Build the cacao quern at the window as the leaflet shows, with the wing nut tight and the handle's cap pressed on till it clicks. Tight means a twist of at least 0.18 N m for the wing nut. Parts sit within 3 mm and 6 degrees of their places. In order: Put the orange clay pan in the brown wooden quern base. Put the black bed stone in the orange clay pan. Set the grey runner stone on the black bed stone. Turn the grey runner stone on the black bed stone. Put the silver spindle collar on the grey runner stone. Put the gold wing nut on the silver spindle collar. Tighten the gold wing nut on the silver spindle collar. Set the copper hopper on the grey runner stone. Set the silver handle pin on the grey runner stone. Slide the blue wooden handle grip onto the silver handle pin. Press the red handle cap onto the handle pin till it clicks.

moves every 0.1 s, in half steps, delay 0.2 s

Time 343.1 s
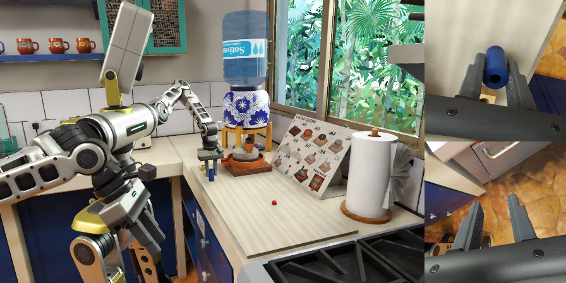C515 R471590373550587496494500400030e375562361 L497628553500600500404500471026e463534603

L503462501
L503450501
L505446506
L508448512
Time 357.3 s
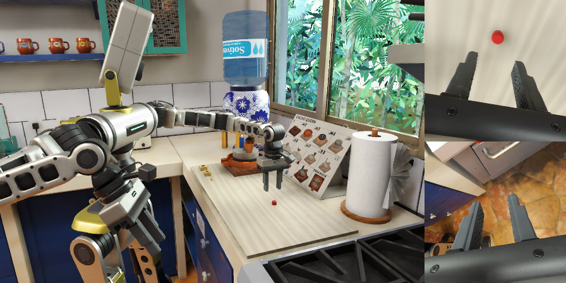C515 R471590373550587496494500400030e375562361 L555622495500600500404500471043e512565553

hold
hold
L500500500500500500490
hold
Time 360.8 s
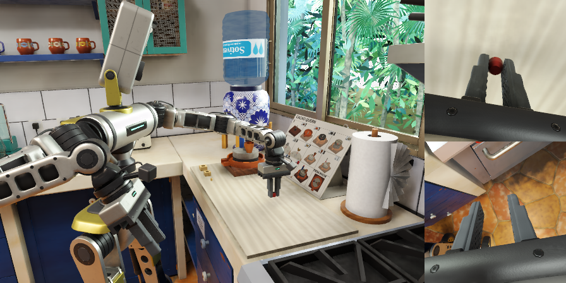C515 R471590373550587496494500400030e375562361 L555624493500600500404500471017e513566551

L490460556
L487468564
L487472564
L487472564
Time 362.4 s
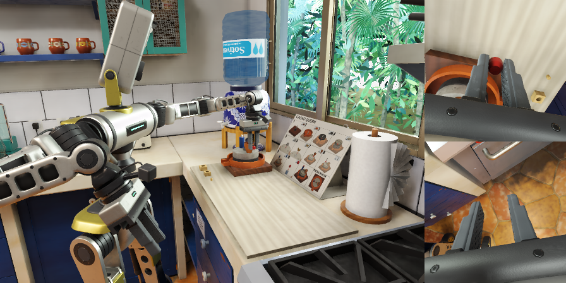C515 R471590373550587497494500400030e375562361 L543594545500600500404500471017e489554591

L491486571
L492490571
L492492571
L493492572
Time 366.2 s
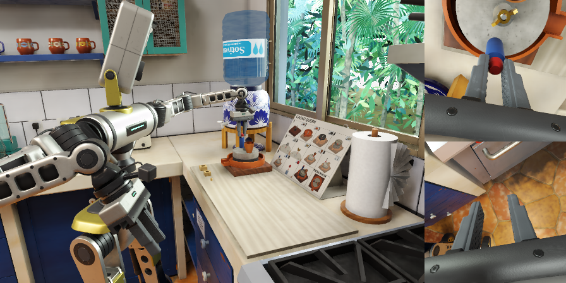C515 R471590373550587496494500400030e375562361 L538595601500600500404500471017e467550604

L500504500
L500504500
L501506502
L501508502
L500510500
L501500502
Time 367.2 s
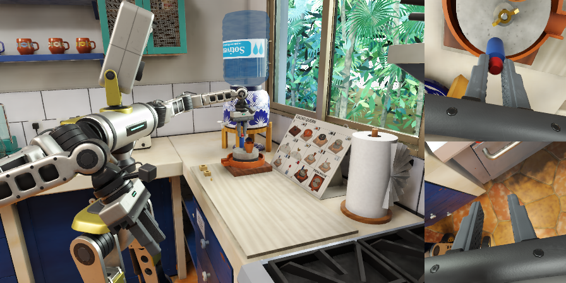C515 R471590373550587496494500400030e375562361 L538595602500600500404500471017e467550604

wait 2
L500504500
L500508500
L502510499
L502512499
hold
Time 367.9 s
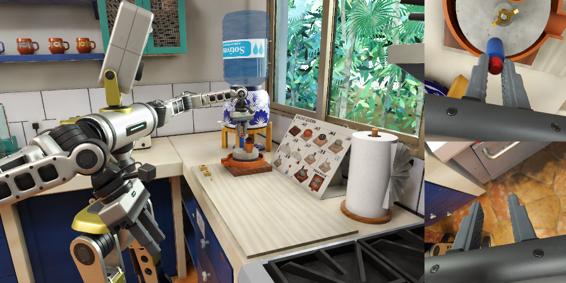C515 R471590373550587497494500400030e375562361 L538595601500600500404500471017e467550604

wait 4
L501508502
L503504501498500501533
hold
hold
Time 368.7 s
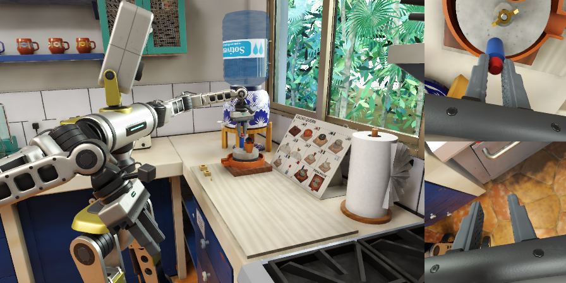C515 R471590373550587497494500400030e375562361 L538595601500600500404500471017e467550604

hold
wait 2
L500498500
L498488501
L498476501
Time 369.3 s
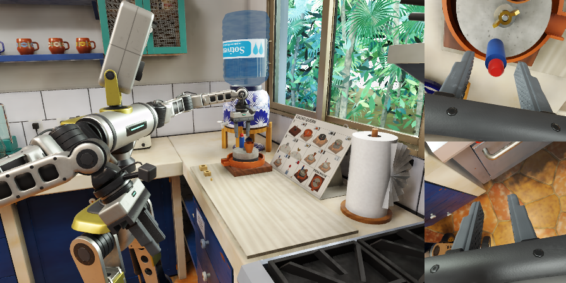C515 R471590373550587496494500400030e375562361 L538595601500600500404500471050e467550604

L500462500
L501454497500500500520
L493456495
L484462490
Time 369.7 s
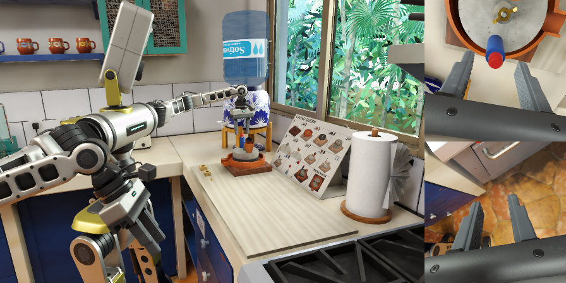C515 R471590373550587496494500400030e375562361 L538590602500600500404500471050e467550604

L472472485
L463482480
L455488477
L452492475
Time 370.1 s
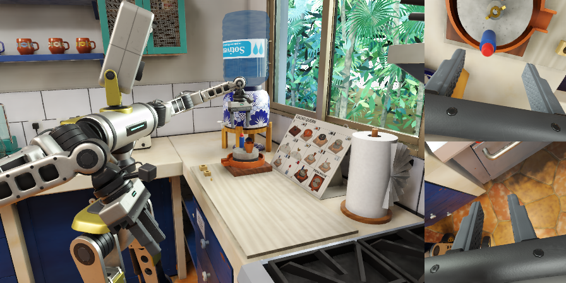C515 R471590373550587496494500400030e375562361 L535582599500600500404500471070e466549604

L451496473
L451496473
L451498473
L450502471
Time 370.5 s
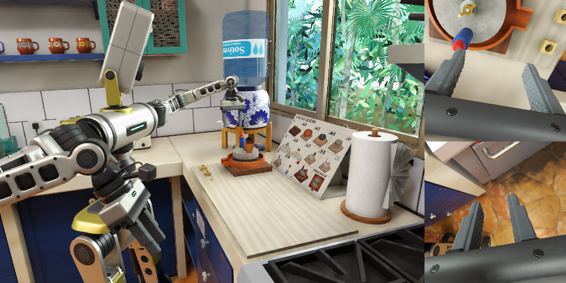C515 R471590373550587496494500400030e375562361 L524580594500600500404500471070e457548607

L450504471
L452504470e456482502
L452504470
L454504469e460482500
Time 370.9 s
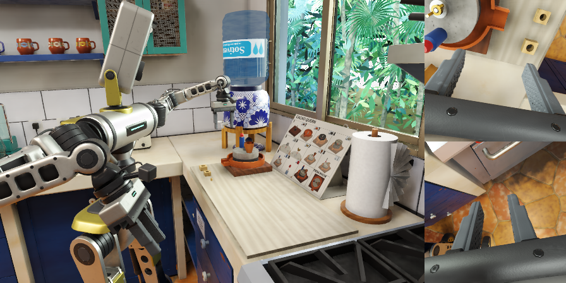C515 R471590373550587496494500400030e375562361 L513580587500600500404500471070e447546608

L456506470
L459508471
L467504478
L477500485
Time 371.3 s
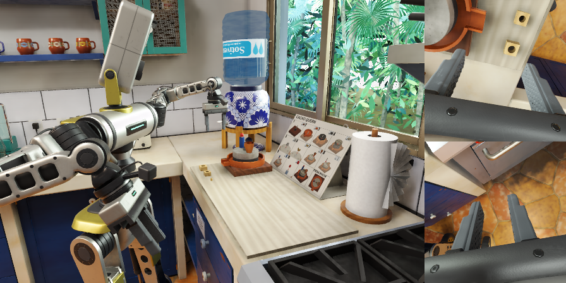C515 R471590373550587496493500400030e375562361 L503581580500600500404500471070e438542608

hold
L497500499
hold
hold
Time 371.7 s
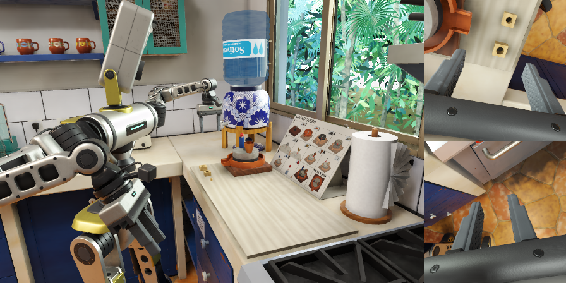C515 R471590373550587496493500400030e375562361 L498582577500600500404500471070e434542607

hold
hold
hold
hold
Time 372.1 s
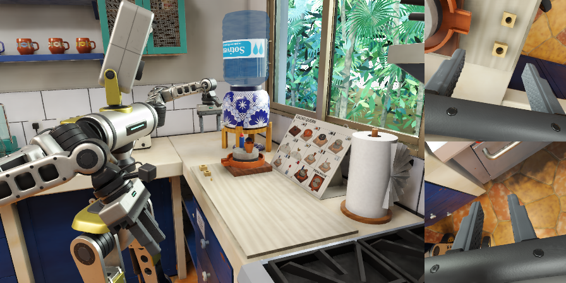C515 R471590373550587496494500400030e375562361 L498582577500600500404500471070e434542607

hold
hold
hold
hold
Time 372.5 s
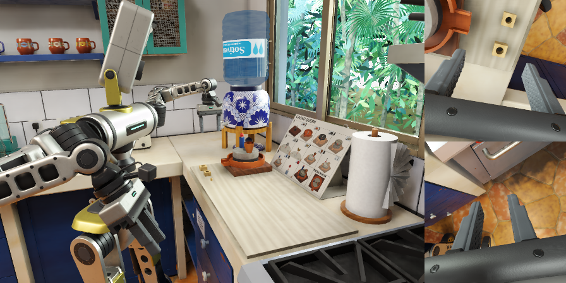C515 R471590373550587496494500400030e375562361 L498582577500600500404500471070e434542607

done
